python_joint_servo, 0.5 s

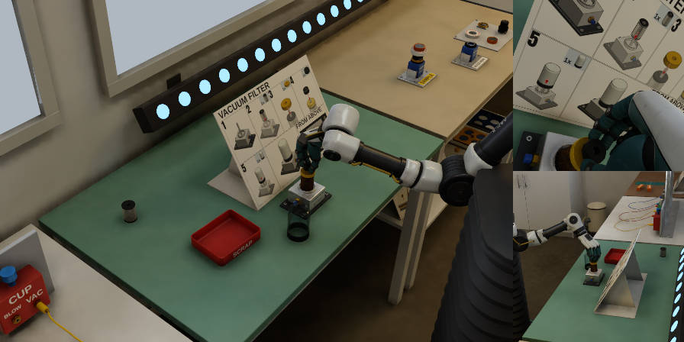R joints 23 -3 86 -29 -83 45, 535 -287 131, -1 0 -100, 67 -74 -1, 19, tips 17 31 124, 22 66 125, 4 64 125, -12 59 121, -28 60 109. Torso joints 413. Base. Camera 424 1041 1161, 15 -77 -62, -98 -19 0
arm.servo_j([0.400, -0.046, 1.509, -0.511, -1.457, 0.788])
arm.gripper.move(0.019)
arm.move_thumb(0.017, 0.031, 0.124)
arm.move_index(0.022, 0.066, 0.125)
arm.move_middle(0.004, 0.064, 0.125)
arm.move_ring(-0.012, 0.059, 0.121)
arm.move_little(-0.028, 0.060, 0.109)
torso.move(0.413)
base.move(0.000, 0.000, 0.000)

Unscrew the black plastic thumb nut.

arm.servo_j([0.345, 0.270, 1.674, 0.431, -1.383, -0.239])
arm.gripper.move(0.004)
arm.move_thumb(0.016, 0.046, 0.119)
arm.move_index(0.021, 0.056, 0.122)
arm.move_middle(0.004, 0.060, 0.124)
arm.move_ring(-0.012, 0.059, 0.122)
